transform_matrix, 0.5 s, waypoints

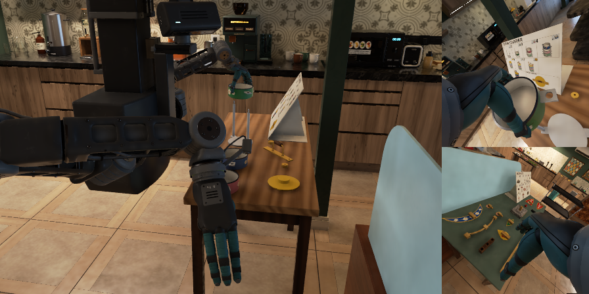R 362 -446 1009, 14 5 -99, 26 -96 -1, 96, tips 15 -12 123, 21 106 124, 4 106 125, -13 107 122. L 228 744 1035, 4 9 -100, -54 -84 -10, 96, tips 15 18 120, 21 -113 121, 4 -111 123, -13 -111 119. Base. Camera 443 -984 1438, -17 91 -38, 98 18 0
right matrix: 0.955 0.263 0.135 0.362 0.258 -0.965 0.050 -0.446 0.143 -0.013 -0.990 1.009; gripper: 0.096; thumb: 0.015 -0.012 0.123; index: 0.021 0.106 0.124; middle: 0.004 0.106 0.125; ring: -0.013 0.107 0.122
left matrix: 0.840 -0.541 0.044 0.228 -0.542 -0.836 0.086 0.744 -0.010 -0.096 -0.995 1.035; gripper: 0.096; thumb: 0.015 0.018 0.120; index: 0.021 -0.113 0.121; middle: 0.004 -0.111 0.123; ring: -0.013 -0.111 0.119
base: 0.000 0.000 0.000

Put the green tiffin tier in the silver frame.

right matrix: 0.955 0.263 0.135 0.362 0.258 -0.965 0.050 -0.445 0.143 -0.013 -0.990 1.009
left matrix: 0.846 -0.531 0.043 0.231 -0.532 -0.843 0.082 0.684 -0.007 -0.092 -0.996 0.986; thumb: 0.013 0.009 0.122; index: 0.021 -0.099 0.125; middle: 0.005 -0.104 0.124
